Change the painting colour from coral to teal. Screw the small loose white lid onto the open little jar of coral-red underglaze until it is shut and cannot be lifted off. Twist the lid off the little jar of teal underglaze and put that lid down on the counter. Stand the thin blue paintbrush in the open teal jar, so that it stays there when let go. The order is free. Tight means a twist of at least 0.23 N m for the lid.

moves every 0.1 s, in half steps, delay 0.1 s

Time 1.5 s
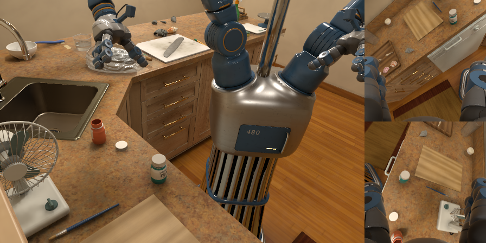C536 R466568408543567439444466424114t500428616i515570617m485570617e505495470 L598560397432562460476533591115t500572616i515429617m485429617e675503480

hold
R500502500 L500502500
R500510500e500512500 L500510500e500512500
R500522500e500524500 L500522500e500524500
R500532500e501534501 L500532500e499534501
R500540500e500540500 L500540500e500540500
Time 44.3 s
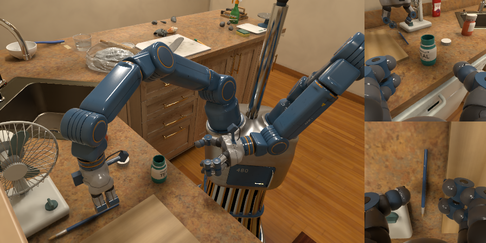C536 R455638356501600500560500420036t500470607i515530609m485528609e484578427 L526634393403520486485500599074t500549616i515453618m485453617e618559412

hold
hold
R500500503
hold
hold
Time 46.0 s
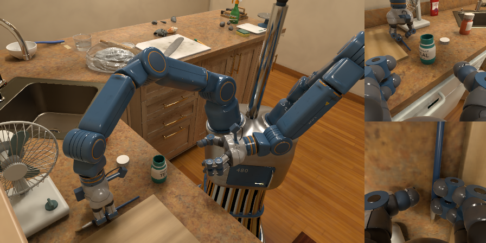C536 R454655356505600493559492420014t500481606i515519608m485518608e479583430 L527634392403521487487500599074t500549616i515453618m485453617e621558413

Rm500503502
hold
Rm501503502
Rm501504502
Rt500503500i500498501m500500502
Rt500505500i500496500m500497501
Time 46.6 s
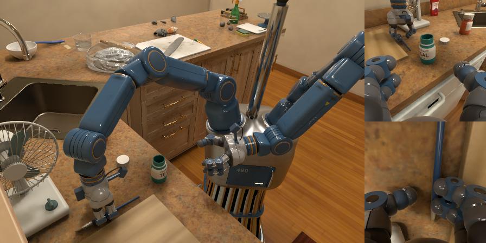C536 R454655356505600493559491420018t500478608i515519609m485519608e479583430 L527634392403521487487500599074t500549616i515453618m485453617e621558413

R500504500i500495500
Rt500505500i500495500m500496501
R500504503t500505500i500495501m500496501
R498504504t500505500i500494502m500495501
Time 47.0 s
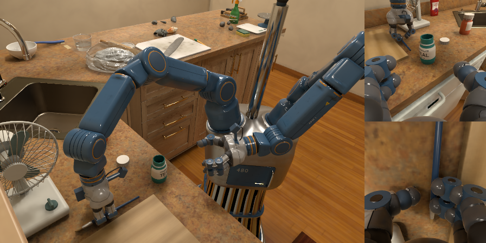C536 R454655356505600493559491420010t500483608i515516609m485516609e479583430 L527634392403521487487500599074t500549616i515453618m485453617e621558413

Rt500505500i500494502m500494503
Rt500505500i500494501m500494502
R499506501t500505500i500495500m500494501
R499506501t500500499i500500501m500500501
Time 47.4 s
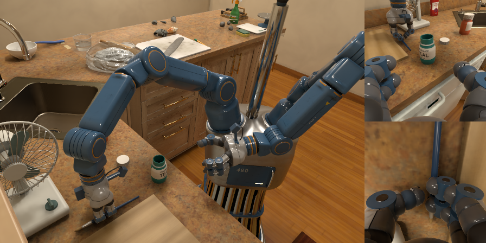C536 R454654356505600493559491420000t500488608i515510611m485510611e479583430 L527634392403521487487500599074t500549616i515453618m485453617e621558413

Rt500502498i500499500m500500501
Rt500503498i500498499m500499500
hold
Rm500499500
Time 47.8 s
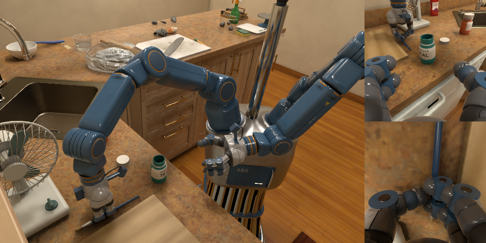C536 R454654356505600493559491420000t500491607i515507610m485507610e479583430 L527634392403521487487500599074t500549616i515453618m485453617e621558413

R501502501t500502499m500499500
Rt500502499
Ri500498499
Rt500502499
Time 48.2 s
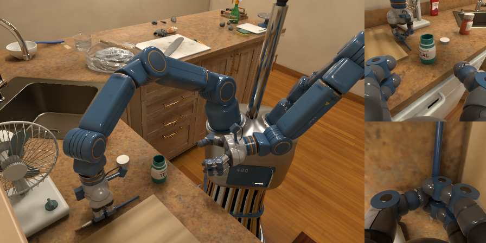C536 R454654356505600493559492420000t500493606i515506610m484505610e479583430 L527634392403521487487500599074t500549616i515453618m485453617e621558413

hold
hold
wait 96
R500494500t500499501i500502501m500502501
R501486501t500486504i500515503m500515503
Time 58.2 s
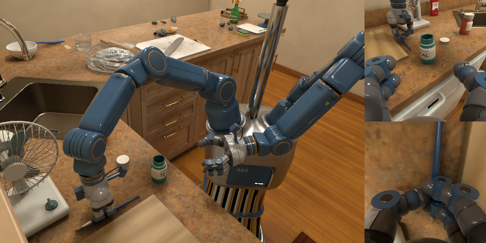C536 R454654356505600493559492420000t500493607i515506610m484506610e479583430 L527634392403521487487500599074t500549616i515453618m485453617e621558413

R507474507t500472505i500528503m500528503
R513468515501498501500t500472503i500527502m500528502
R521474524504496504500i500519500m500520500
R528484531507496505500t500487499i500514499m500514499
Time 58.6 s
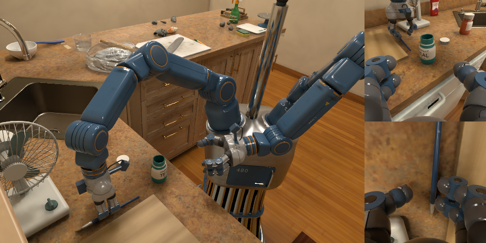C536 R456649358504600494560493420036t500469612i516528613m484528613e480579432 L527634392403521487487500599074t500549616i515453618m485453617e621558413

R531492537507496505500
R531498537506496503500
R527500530504498502500
R517500519503498503500
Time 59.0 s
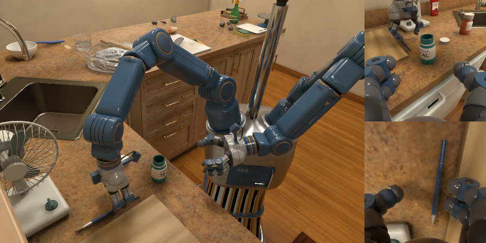C536 R462648366501600499562498422054t500460611i516538612m484538612e483571437 L527634392403521487487500599074t500549616i515453618m485453617e621558413

R507500510
R503500503
hold
hold
R497500503t500497502i500503502m500503502
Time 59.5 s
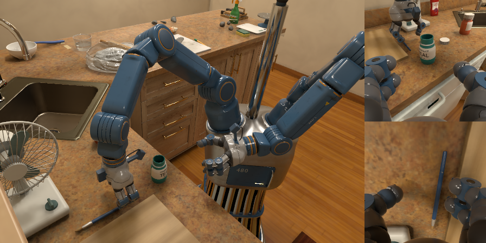C536 R464648368500600500563500422056t500460611i516538612m484539612e484569439 L527634392403521487487500599074t500549616i515453618m485453617e621558413

R494500505t500492506i500507505m500507505
R490500509t500487505i500513505m500513505
R485498511t500485503i500515503m500515503
R484498512t500483501i500518501m500518501
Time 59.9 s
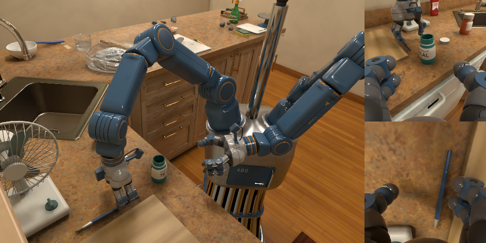C536 R462648369500600500563500422073t500451616i516547617m484547617e484569439 L527634392403521487487500599074t500549616i515453618m485453617e621558413

R484500512t500481500i500520500m501520500
R485500513t500486501i500517500m501516500
R487500512
R491502508t500495499m500504500
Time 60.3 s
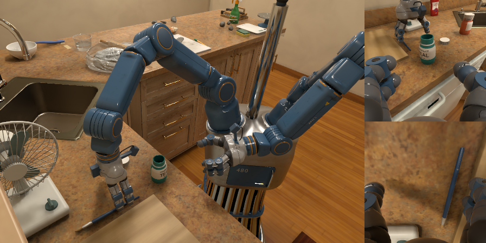C536 R459648372500600500563500422114t500431617i516569618m485568617e483569441 L527634392403521487487500599074t500549616i515453618m485453617e621558413

R494504503
R497508503
R499512501
R500516500
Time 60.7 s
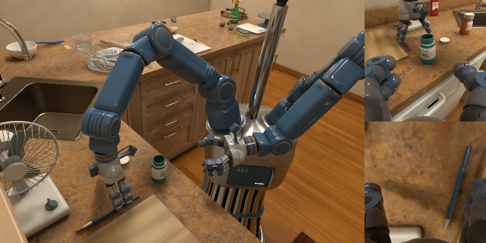C536 R458649372500600499563500422114t500428616i516571617m485571617e483569441 L527634392403521487487500599074t500549616i515453618m485453617e621558413

R500518500
R501516501
R501512501
R497506503500498500500
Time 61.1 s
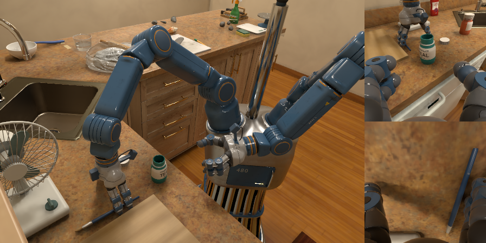C536 R458653372500600500563500422114t500428616i516571617m485571618e482570441 L527634392403521487487500599074t500549616i515453618m485453617e621558413

R494500503
R491498505500494500500
R488500508500492500500
R485500511500492500500
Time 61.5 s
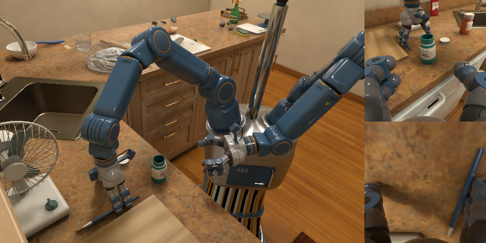C536 R456654373500600500565500424114t500428615i516571617m485571618e481571441 L527634392403521487487500599074t500549616i515453618m485453617e621558413

R485500511500492500500
R487498509500492500500
R488498508500492500500
R493500507500494500500
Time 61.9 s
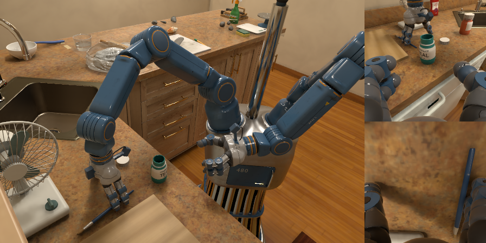C536 R453654375500600500570500428114t500428615i516571617m485571618e480571442 L527634392403521487487500599074t500549616i515453618m485453617e621558413

R496500504500496500500
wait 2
R500500500
hold
R500498500t500502501i500497500m500497500
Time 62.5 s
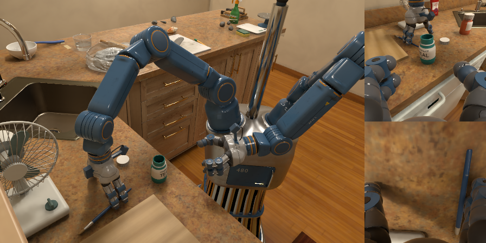C536 R452654376500600500572500430114t500428615i516571617m485571618e480571443 L527634392403521487487500599074t500549616i515453618m485453617e621558413

R506490497500498500500t500509501i500491500m500492500
R513482494500496500500t500512501i500488500m500489500
R518478490500494500500t500511499i500490499m500490499
R519478488500492500500t500509499i500490499m500490499
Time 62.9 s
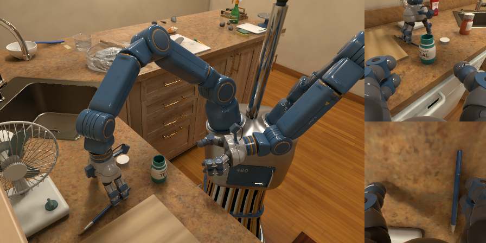C536 R454651375500600500573500432101t500437617i516561618m485561618e481570443 L527634392403521487487500599074t500549616i515453618m485453617e621558413

R519482488500492500500t500509499i500490499m500490499
R519486488500494500500t500511499i500489499m500489499
R521490487500494500500t500511498i500488497m500488497
R519496488500492500500t500511496i500487495m500487495
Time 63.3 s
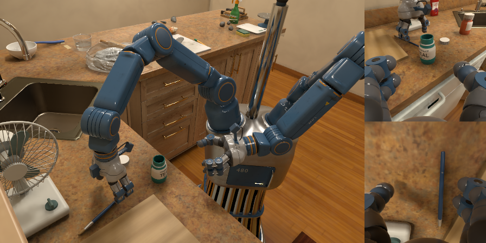C536 R458648372500600500577500436079t500448616i516550617m485550617e482569442 L527634392403521487487500599074t500549616i515453618m485453617e621558413

R519500488500492500500t500512494i500487493m500487493
R518502490500494500500t500513493i500487494m500487494
R516502491500494500500t500512495i500488497m500488497
R513504491t500511497i500488498m500488498
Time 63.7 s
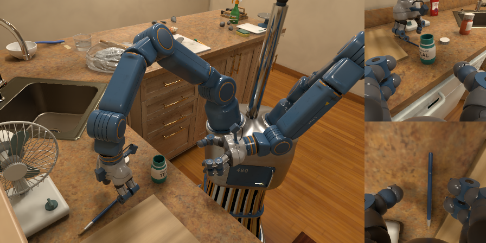C536 R462648369500600500580500440050t500462610i516535610m485535610e483569440 L527634392403521487487500599074t500549616i515453618m485453617e621558413

R510504493500496500500t500510499i500494500m500494500
R507504496t500506500i500494500m500494500
Rt500505500m500496500
Rt500502499i500498499m500498499
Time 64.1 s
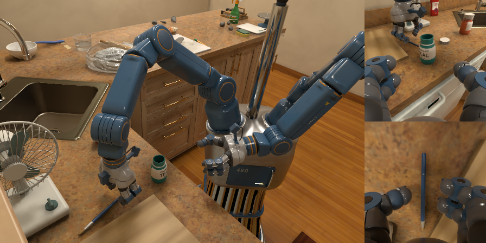C536 R464649368500600500581500442031t500472608i516526610m485526610e483569439 L527634392403521487487500599074t500549616i515453618m485453617e621558413

Rt500502500i500498500m500498500
Rt500502499i500498499m500498499
R500500500t500501500i499500500m499500500
R500504500t500501500i500499500m500499500
R499512501500498500500e490510501
R497520503500496500500
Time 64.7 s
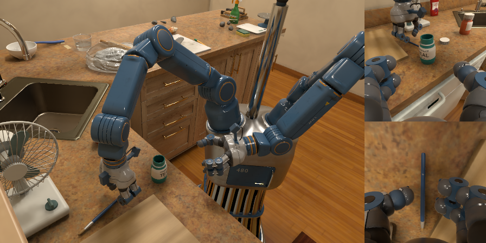C536 R464649368500600500581500442026t500475608i515524609m485524609e483570439 L527634392403521487487500599074t500549616i515453618m485453617e621558413

R496526501
R497522500500498500500
R500518500
R501512501
